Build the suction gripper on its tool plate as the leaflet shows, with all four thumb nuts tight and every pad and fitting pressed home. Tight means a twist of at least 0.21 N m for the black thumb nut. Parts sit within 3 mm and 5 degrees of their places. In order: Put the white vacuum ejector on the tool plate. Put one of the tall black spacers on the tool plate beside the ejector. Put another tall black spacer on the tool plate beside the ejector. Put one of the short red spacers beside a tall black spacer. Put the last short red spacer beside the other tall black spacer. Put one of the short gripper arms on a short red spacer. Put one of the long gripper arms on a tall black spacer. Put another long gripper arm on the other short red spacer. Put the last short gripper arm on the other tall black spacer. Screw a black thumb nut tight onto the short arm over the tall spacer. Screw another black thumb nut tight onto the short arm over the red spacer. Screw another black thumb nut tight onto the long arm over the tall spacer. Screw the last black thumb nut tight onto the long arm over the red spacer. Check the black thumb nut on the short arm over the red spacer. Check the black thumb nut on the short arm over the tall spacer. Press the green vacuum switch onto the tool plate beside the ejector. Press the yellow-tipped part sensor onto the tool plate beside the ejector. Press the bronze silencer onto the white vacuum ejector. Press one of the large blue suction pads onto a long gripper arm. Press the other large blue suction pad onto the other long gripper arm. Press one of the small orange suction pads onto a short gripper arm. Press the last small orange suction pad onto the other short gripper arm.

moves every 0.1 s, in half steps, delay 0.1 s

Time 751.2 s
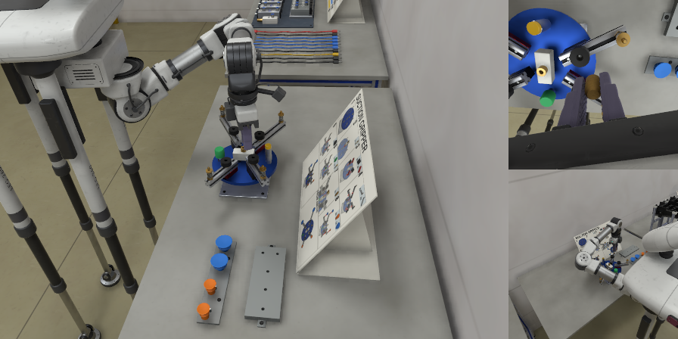C539 R488654470500600500520500402017e477615558

R483510587500504502500
R487528563500502502500
R494538533
R496536509
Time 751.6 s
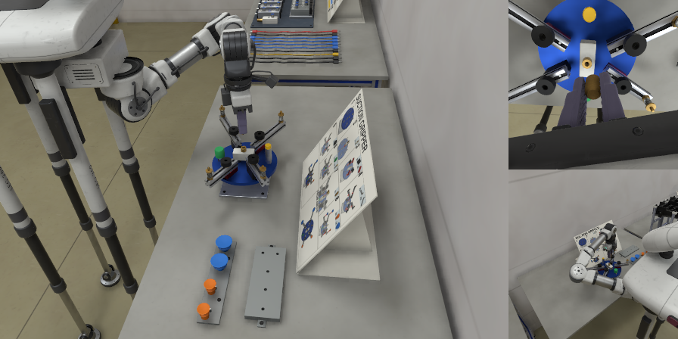C539 R485656488500600500517500401017e469621574

R498528499
R500520498
R502514500
R500510500
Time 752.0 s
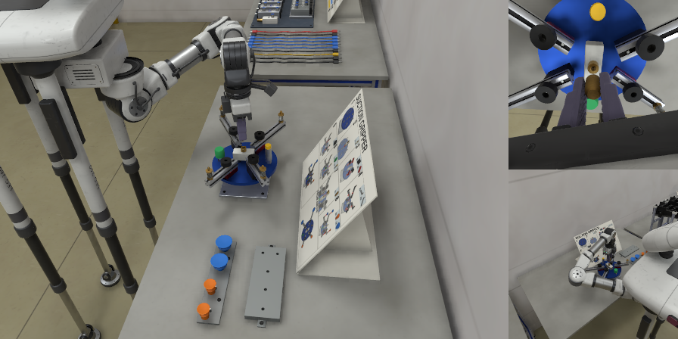C539 R484662489500600500517500401017e469624576

R500506500
R500504502
hold
R500502500
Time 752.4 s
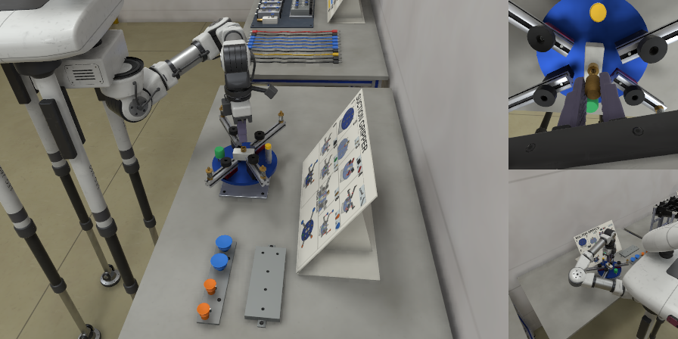C539 R485664489500600500517500401017e469625576

hold
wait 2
R502502500
R501506498
R501510498
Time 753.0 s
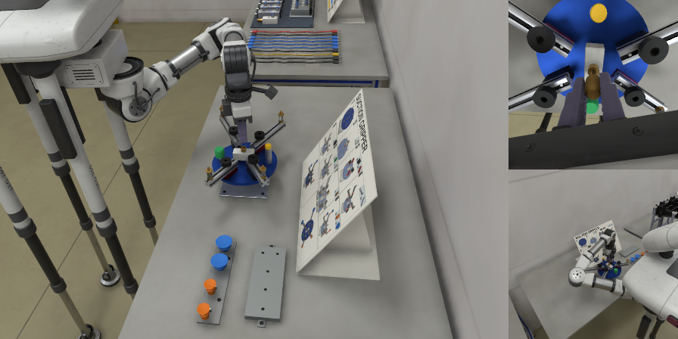C539 R485665489500600500517500401017e469625576

R501510498
R500510500
R498508500
R498506500
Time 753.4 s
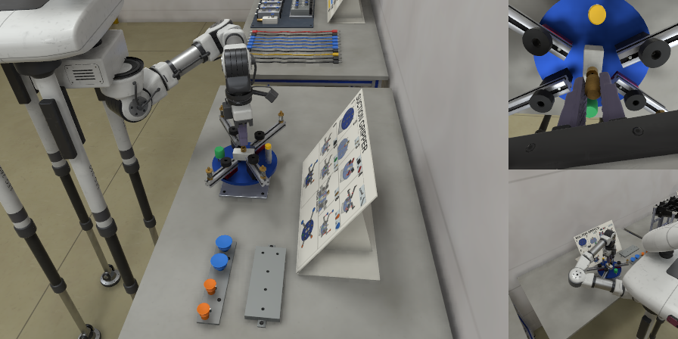C539 R485667489500600500517500401017e469626576

R500506500
R500506500
R500506500
R500504500
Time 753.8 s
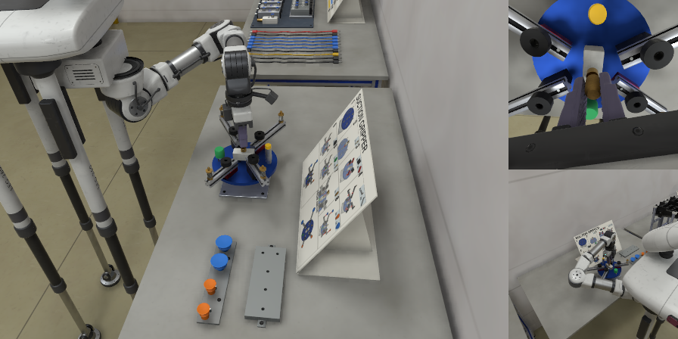C539 R485668489500600500517500401017e469627576

R500504500
R500504500
R500504498
R500506498
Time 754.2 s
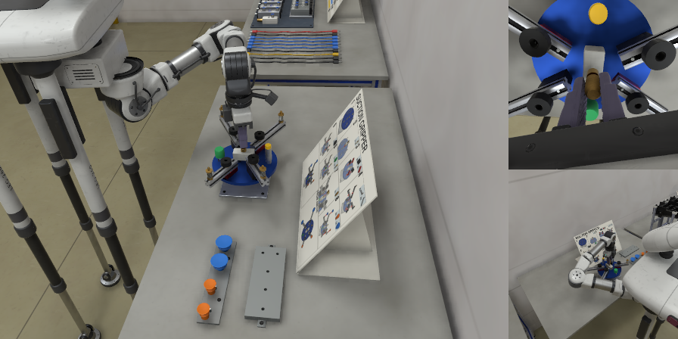C539 R485669489500600500517500401017e469627576

R500508498
R500506498
R500506498
R498506499
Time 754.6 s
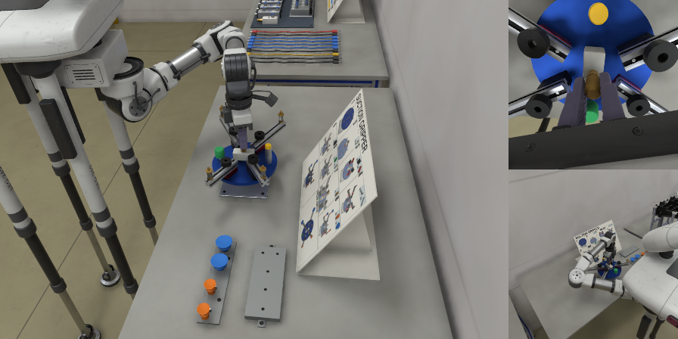C539 R485670489500600501517501401017e470627576

R498506499
R498506499
R498506499
R498506499
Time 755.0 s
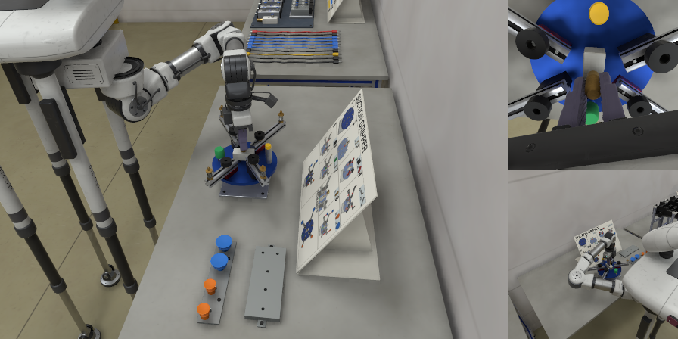C539 R484671489501600501517500402017e470628577

R498508499
R500508498
R500500500500500500500
R500500498
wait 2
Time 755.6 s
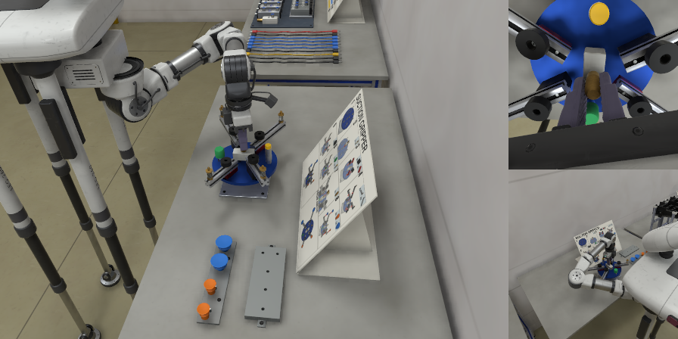C539 R485671489501600501517501402017e469628577

hold
hold
R500500498498500500515
hold
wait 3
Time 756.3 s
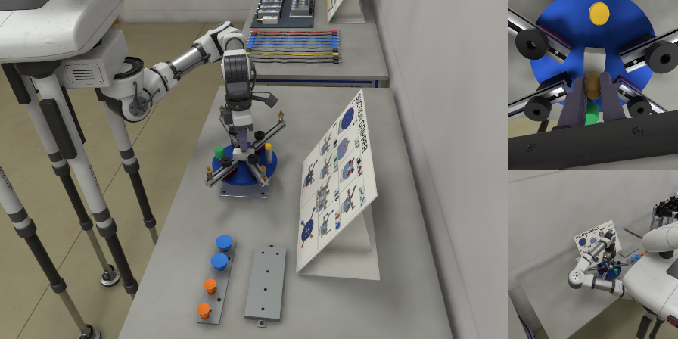C539 R485671489501600500517500401023e469628577

hold
hold
hold
R500478500
R499458496
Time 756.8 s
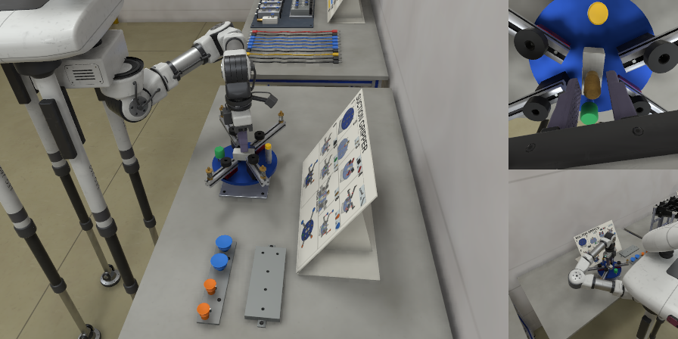C539 R484670489500600500517500401032e469628577

R493446473500496500500
R488450443500488502505
R488468419500482502500
R486490404500478500510
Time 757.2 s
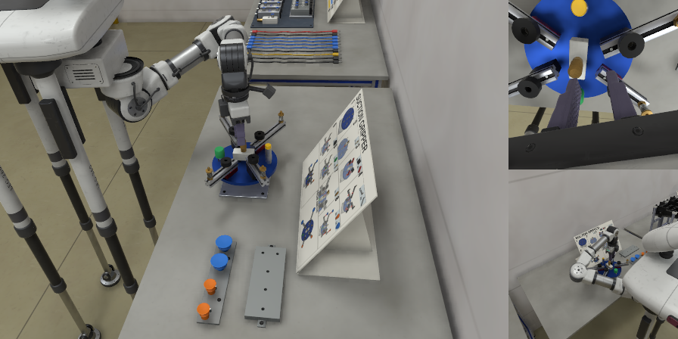C539 R483660481500600500523500403032e472621571

R486500403500476500500
R484500403500476500506
R485500407500476500500
R487502406500476498505e532502407
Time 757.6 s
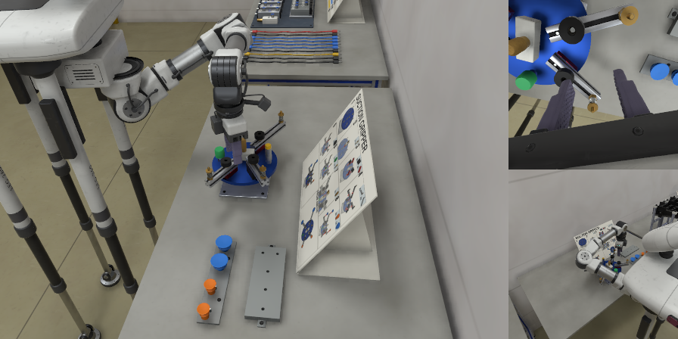C539 R479660459500600501541501409048e480612548

R486512403500474498500
R485524399498474500503
R484540403498474500500
R482552412498472499500
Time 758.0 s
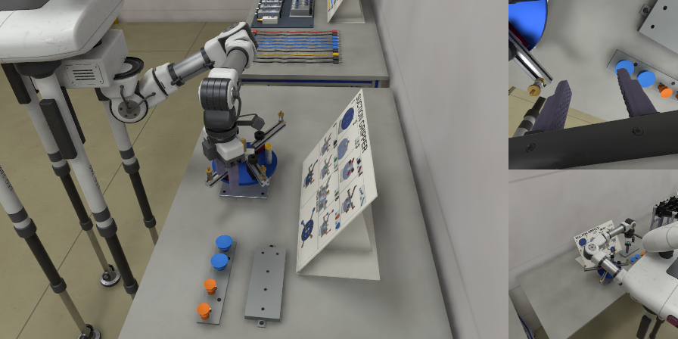C539 R476664439500600501557501418056e485613528

R483566424500474498500
R484574436500478500500
R491586455498484500500
R497592472
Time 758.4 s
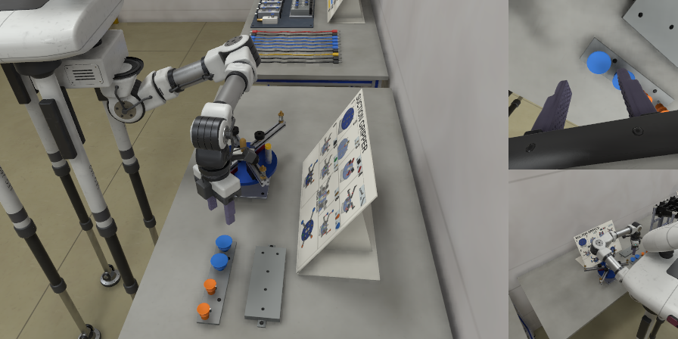C539 R473677426500600501569501427056e486616516

R501588487
R501574498
R502554501500500500500
R501536504
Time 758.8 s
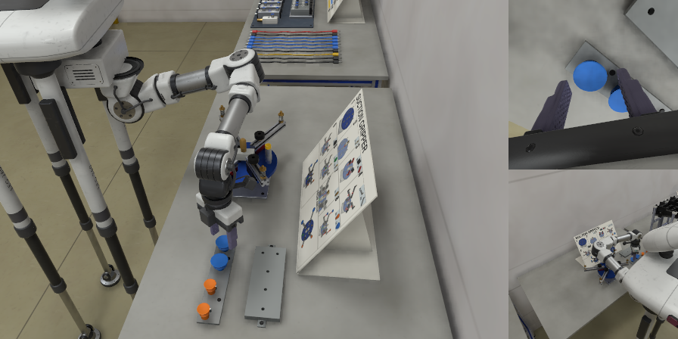C539 R473694424500600500570500429056e488624512

R500522502
R500514502
R502510500
R500508500
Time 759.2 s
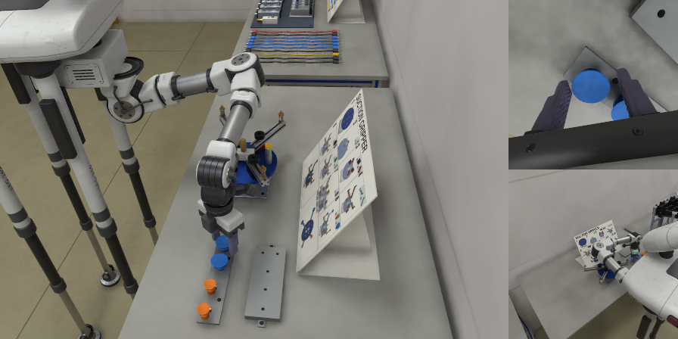C539 R473698424500600500570500429056e489626512

R500506500
R500506500
hold
hold
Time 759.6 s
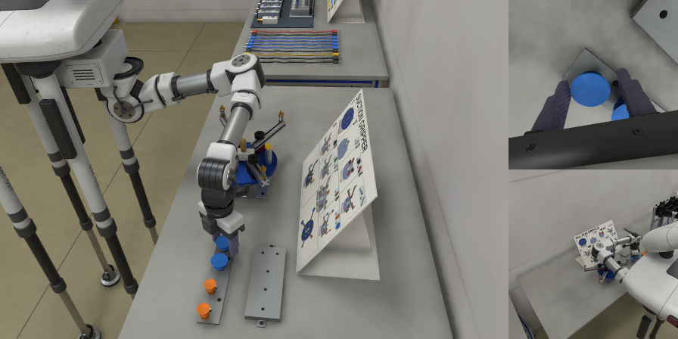C539 R473700424500600500570500429056e489627512

hold
R499500502500498500491
R497500503
R497500503500500500500
hold
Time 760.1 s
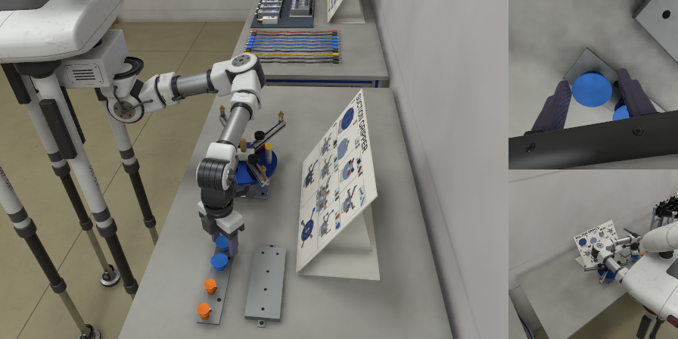C539 R473700424500600500570500429055e489627512

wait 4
R500500500500500500460
R500500500500500500460
R500500500500500500460
R500500500500500500460
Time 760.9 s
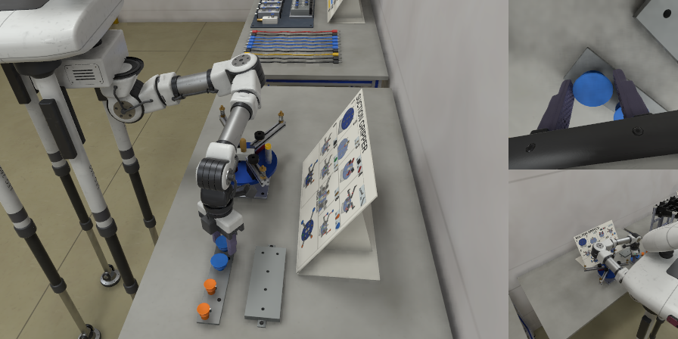C539 R473700424500600500570500429042e489627512

R500500500500500500490
R500500500500500500490
R500500500500500500490
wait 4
R500478500
R500452500
R499420502
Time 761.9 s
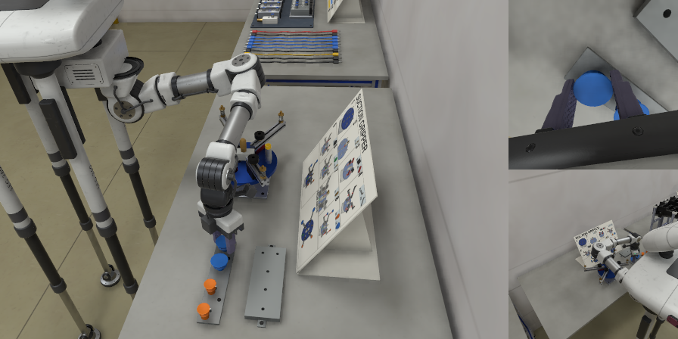C539 R473698424500600500570501429040e489626512

R498402507
R502392516500502500500
R506394523500504500500e494478526
R516402539500508500500e501498537
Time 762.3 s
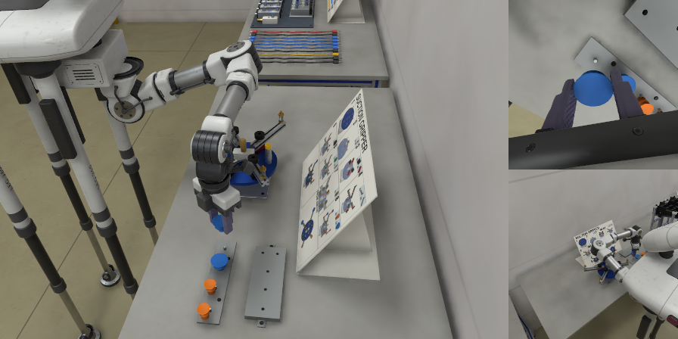C539 R473679426500600500570500429040e486618515

R524414556500510500500
R533428572502514500500
R533438582502516500500
R535456590502516501500
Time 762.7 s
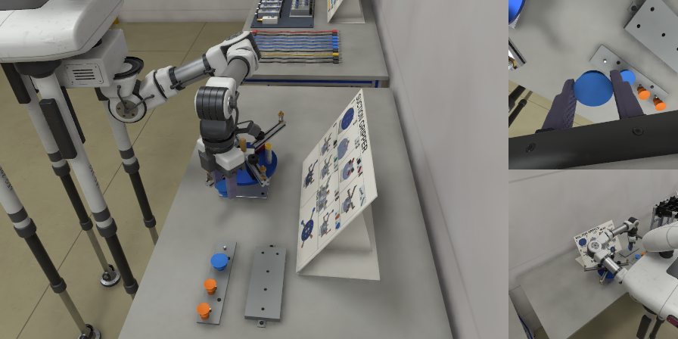C539 R478659439501600500563499423040e485615530

R539470595500514502500e482498591
R540486599500514500500
R540498601502514500500
R538504600502514500500
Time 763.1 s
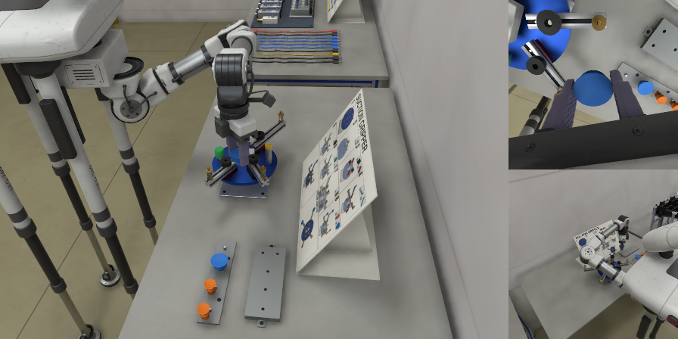C539 R485654456500600499556500417040e482615544

R535502598500514500500
R536498602500514500500e462512584
R541494603502514500500e447488584
R543496603502514500500e443480576
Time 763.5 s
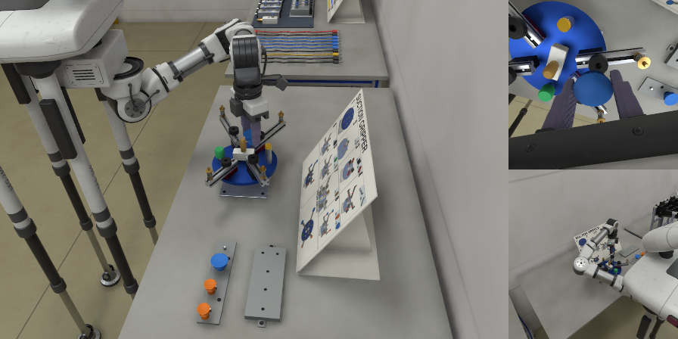C539 R494654480500600500546499411040e473619567

R543498603502514500500
R545500602500514500500e450500562
R546500600500514500500e448494555
R542500599502514500500
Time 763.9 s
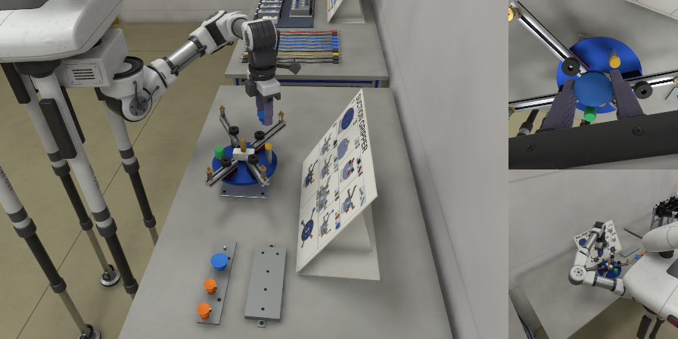C539 R502654498500600500538500407040e466619578

R535500598502514500500e459512543
R531500589500512500500e456494536
R527498576500510500500e459484525
R519504551
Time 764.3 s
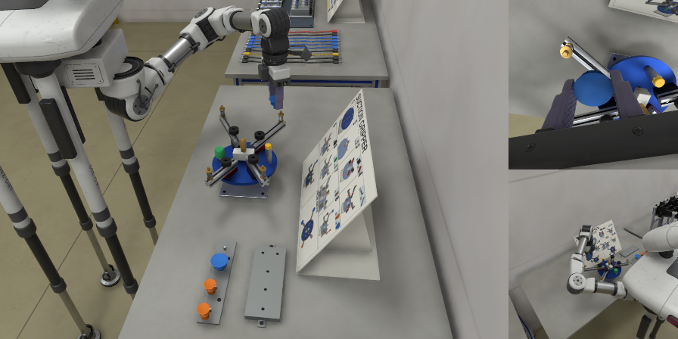C539 R509654518500600500529500404040e456619587

R514510530502504500500
R506514515
R501514506
R498510500
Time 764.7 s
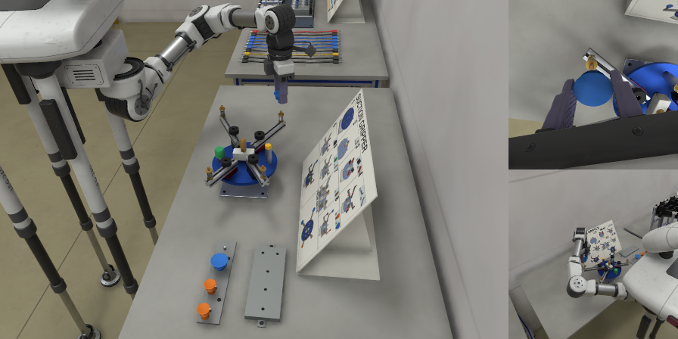C539 R512655526500600500525500403040e453620590

R500508500
hold
R500504500
hold
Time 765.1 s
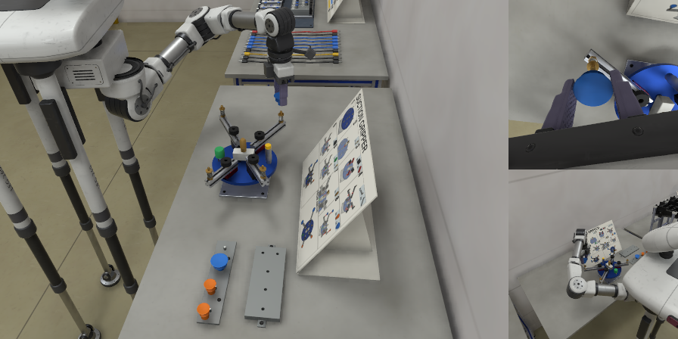C539 R512657526500600500525500403040e453620590

hold
hold
R500502500
R500506502
R500512502
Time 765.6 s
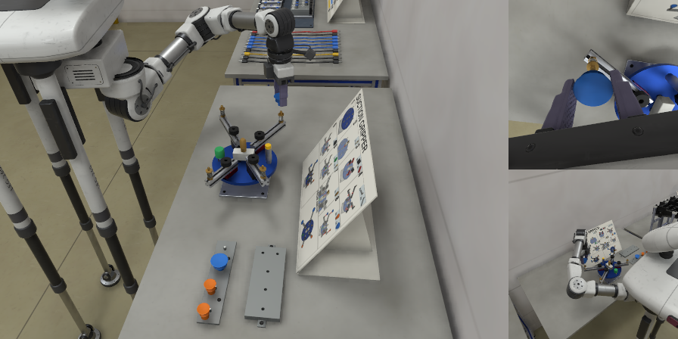C539 R512657526500600500525500403040e453620590

R500512502
R500512500
R500512500
R500512500
